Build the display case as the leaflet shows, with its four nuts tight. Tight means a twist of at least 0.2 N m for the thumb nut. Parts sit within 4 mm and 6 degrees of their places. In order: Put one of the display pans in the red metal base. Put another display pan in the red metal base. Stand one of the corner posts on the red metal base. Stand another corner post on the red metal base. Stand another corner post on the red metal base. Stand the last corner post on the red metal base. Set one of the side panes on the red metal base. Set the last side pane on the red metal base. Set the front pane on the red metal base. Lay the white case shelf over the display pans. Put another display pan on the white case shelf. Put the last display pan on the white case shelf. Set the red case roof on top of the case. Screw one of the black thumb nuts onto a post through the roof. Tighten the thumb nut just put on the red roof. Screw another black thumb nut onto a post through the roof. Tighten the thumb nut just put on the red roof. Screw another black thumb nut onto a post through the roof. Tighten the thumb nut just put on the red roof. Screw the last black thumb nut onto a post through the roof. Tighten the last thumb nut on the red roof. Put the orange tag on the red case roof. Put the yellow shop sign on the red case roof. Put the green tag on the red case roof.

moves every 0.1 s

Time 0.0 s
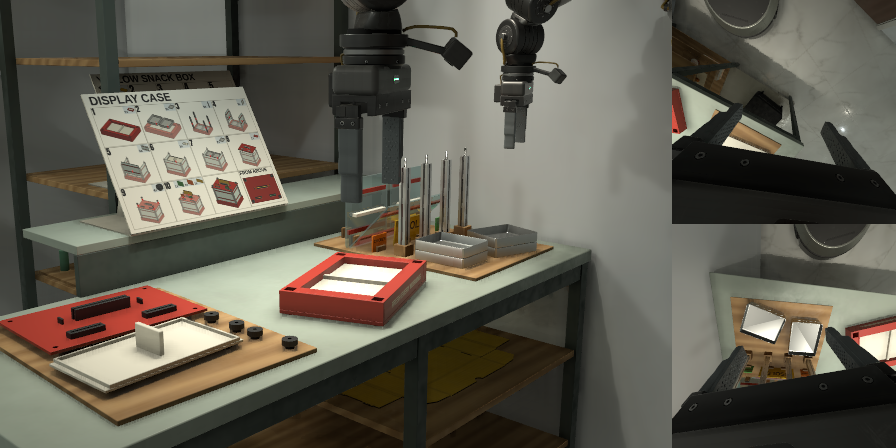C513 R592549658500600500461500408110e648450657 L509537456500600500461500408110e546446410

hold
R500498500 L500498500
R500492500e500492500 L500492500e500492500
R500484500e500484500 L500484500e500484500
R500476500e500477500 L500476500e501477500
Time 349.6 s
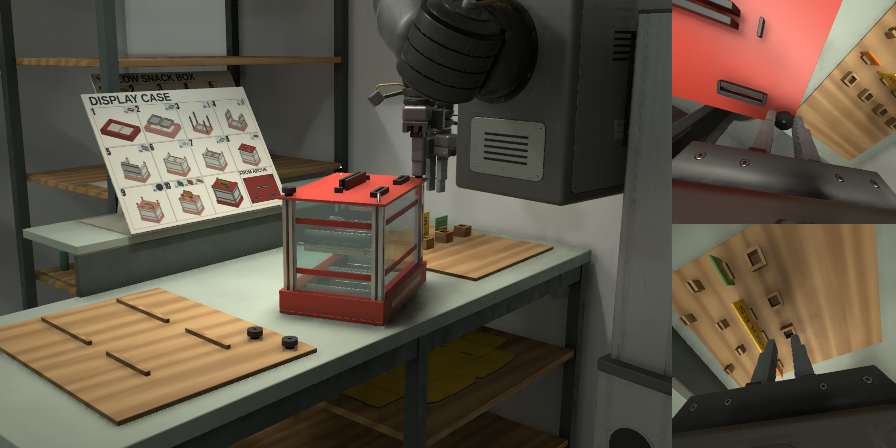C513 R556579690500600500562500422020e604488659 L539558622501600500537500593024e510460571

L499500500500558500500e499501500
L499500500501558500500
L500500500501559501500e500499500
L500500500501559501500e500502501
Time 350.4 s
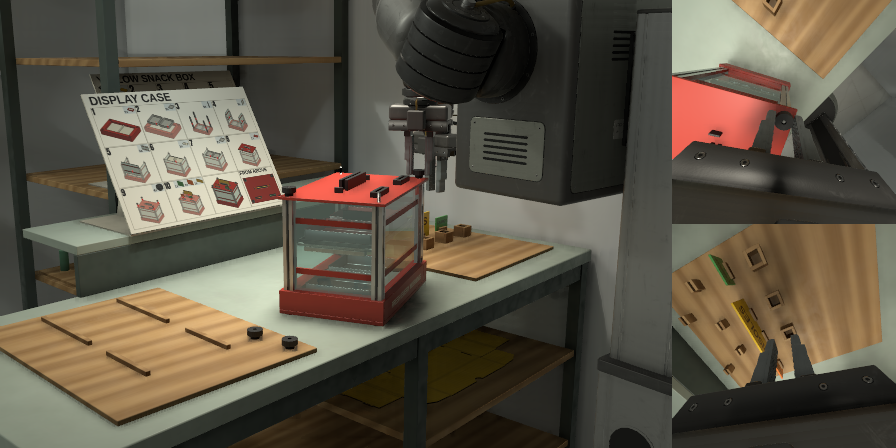C513 R556579690500600500562500422020e604488659 L539558622500600500592500460024e510460571

L500501500500559500500e502499500
L501501500500559500500e501501500
L501501500500559500500e499503501
L500501501500559500500e501501501
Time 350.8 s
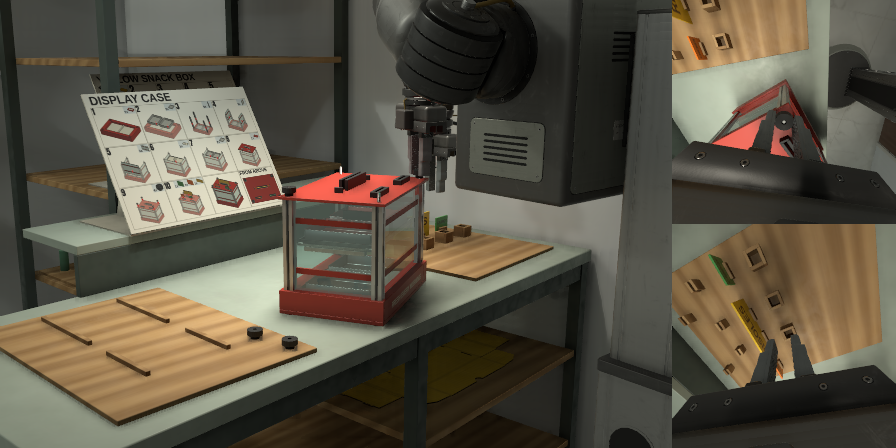C513 R556579690500600500562500422020e604488659 L539558622500600500535500406024e510460571

L500501501500559500500e501500501
L500501501500559500500e500501501
L500501500501559500500e501500500
L500501500501557500500e505495498
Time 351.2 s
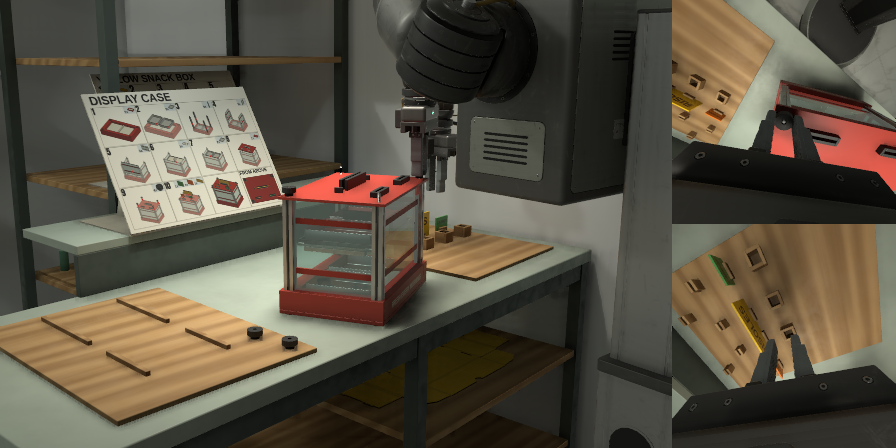C513 R556579690500600500562500422020e604488659 L539559622500600500457500410024e510460571

L500501500500548500500e508492498
L500501500500535501515e507493499
L499501500500520500510e504496499
Le501499499
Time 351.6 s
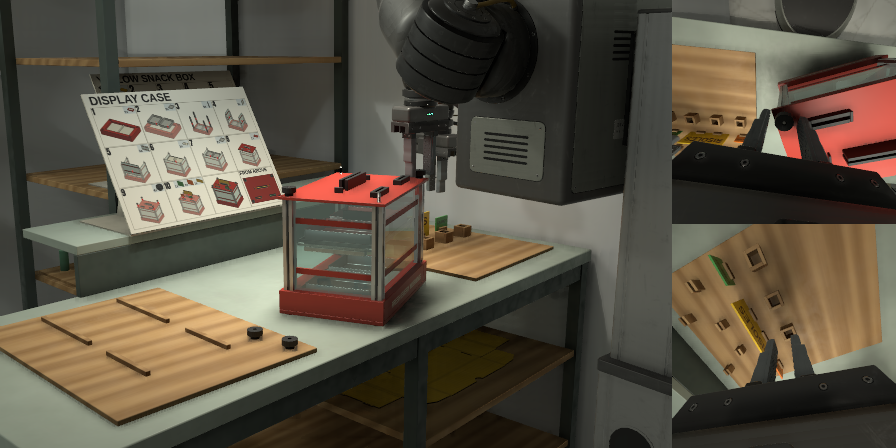C513 R556579690500600500562500422020e604488659 L539559622500600500424500436036e513458571

hold
L500499500
hold
hold
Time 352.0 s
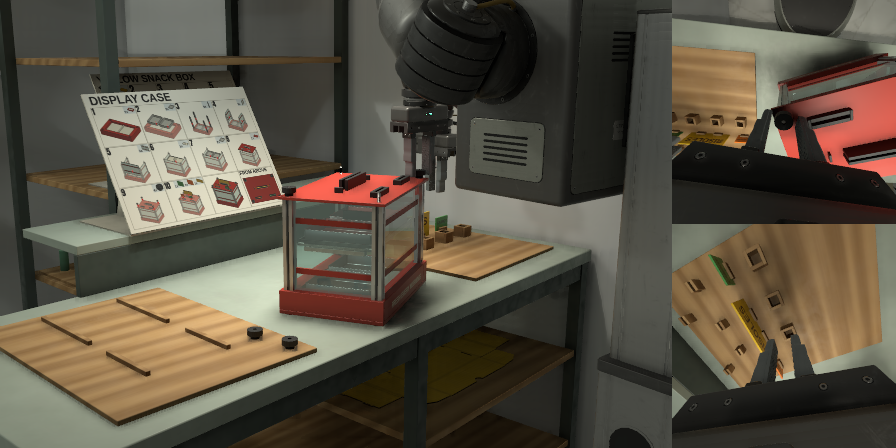C513 R556579690500600500562500422020e604488659 L539559622500600500424500436034e513458571

hold
hold
L500497500500492500500
L500494499500484500500
L499494499500477500500
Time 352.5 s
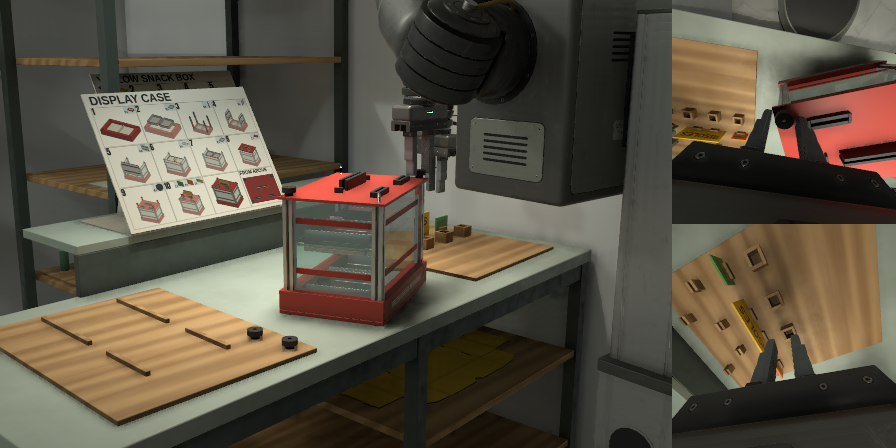C513 R556579690500600500562500422020e604488659 L539558622500600500430500428034e512458570

L500497499500472500500
L500499500500461500500
L501500500500451500500
L500500500500445500500
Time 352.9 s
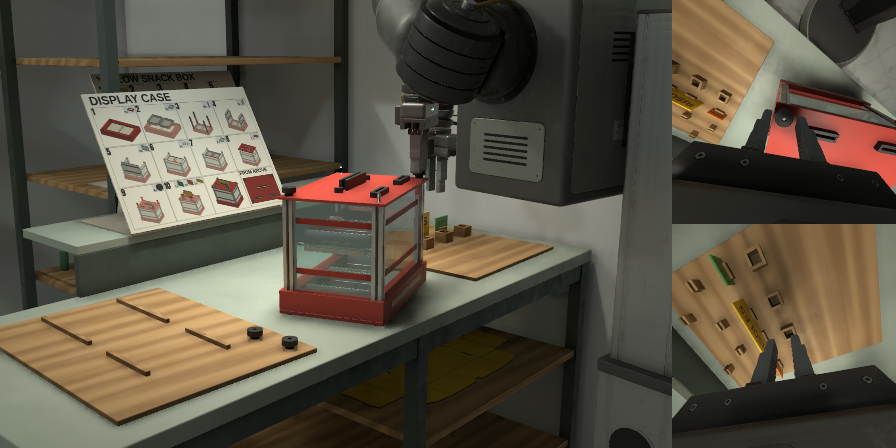C513 R556579690500600500562500422020e604488659 L539557622500600500474500403034e509460571

L500500500500443500500
L500500500500443500500
L500500500500443500500
L500500500500442500500
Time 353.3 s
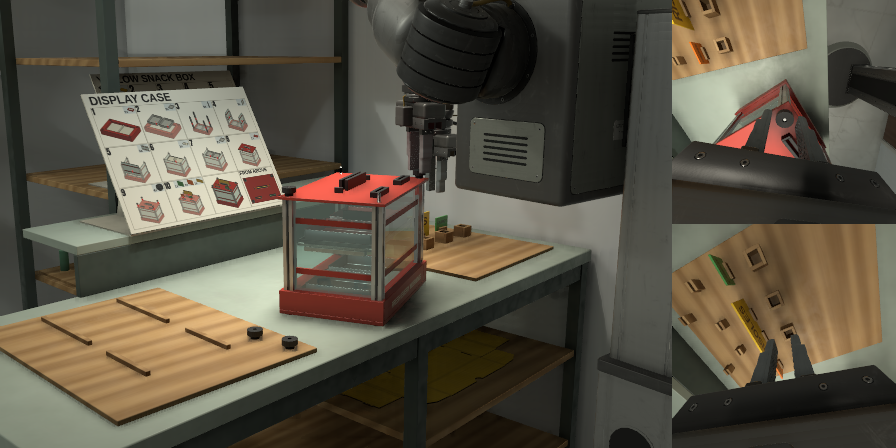C513 R556579690500600500562500422020e604488659 L539557622500600500549500413034e506466572

L500500500500442500500
L500501500500443500500e497508502
L500500500500444500500e499504501
L500500499500443500500e501501501
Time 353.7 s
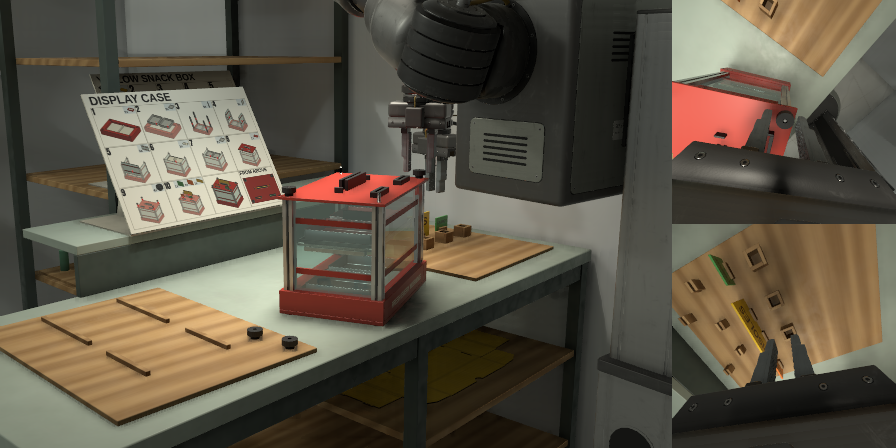C513 R556579690500600500562500422020e604488659 L538557622500600500596500473034e504470573

L500500499500443500500e500502501
L500500499500443500500e501499500
L500500500500442500500e501499500
L500500500500443500500e501498500
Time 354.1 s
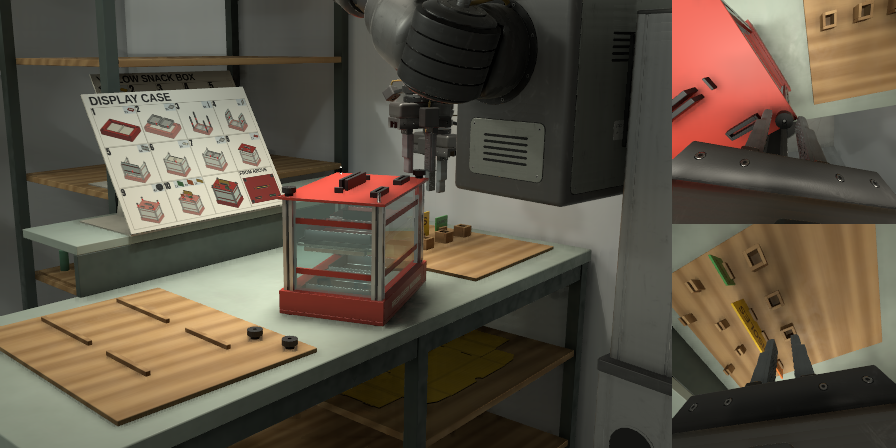C513 R556579690500600500562500422020e604488659 L538557622500600500587500549034e504470573

L500500499500443499500e499501501
L500500499500443499500e499501500
L500500499500442500500e500499500
L500499500500443500500e501500500
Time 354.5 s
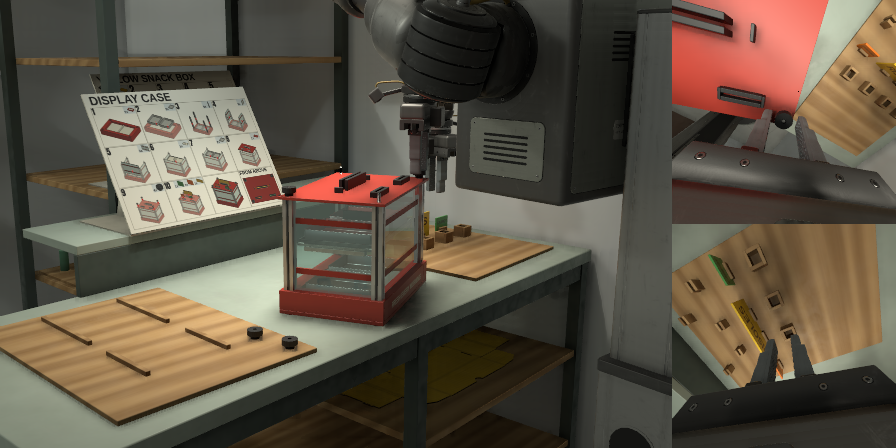C513 R556579690500600500562500422020e604488659 L538557621500600500527500596034e504470573

L500499500500443500500e501500500
L500500500500442500500e500502500
L499499500500442500500e501498500
L500500500500443499500e500499500
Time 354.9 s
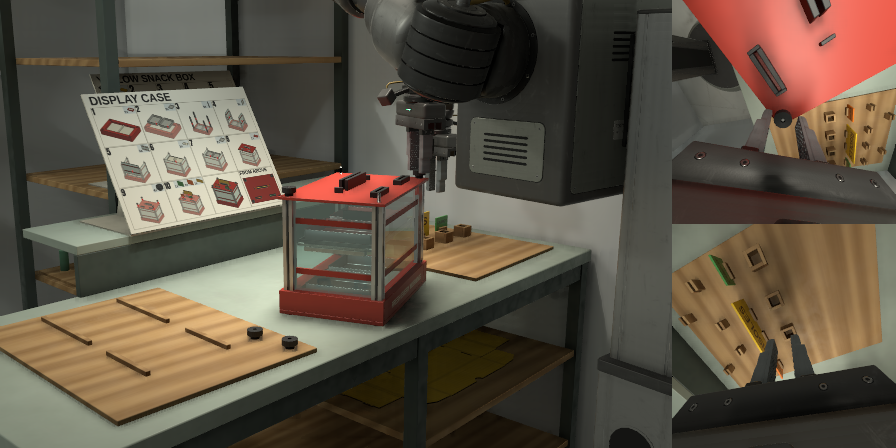C513 R556579690500600500562500422020e604488659 L538557622500600501451499587034e504470573

L500500499500443499500e501499500
L501500499500443500500e500502501
L501499500500445500500e501500501
L501499500500453500500e500502501
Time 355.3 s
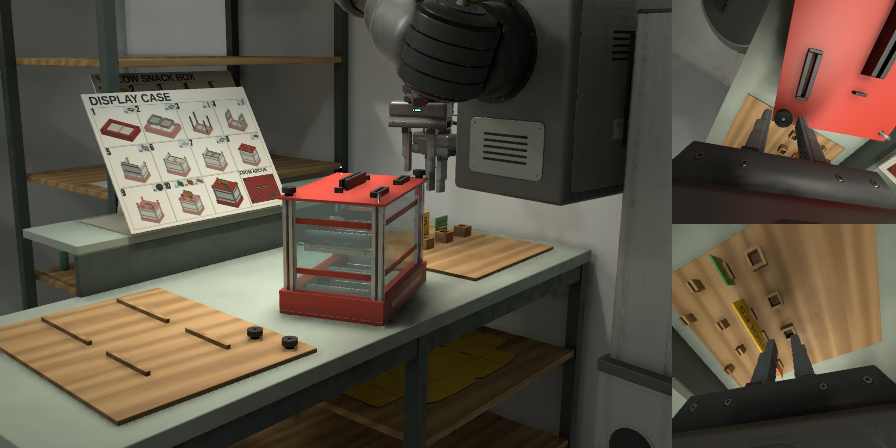C513 R556579690500600500562500422020e604488659 L539557622500600501404500529034e504470574

L499500500500464500500e499504501
L499503500500473499500e497508501
L499506500500479499500
L500505500500487500500
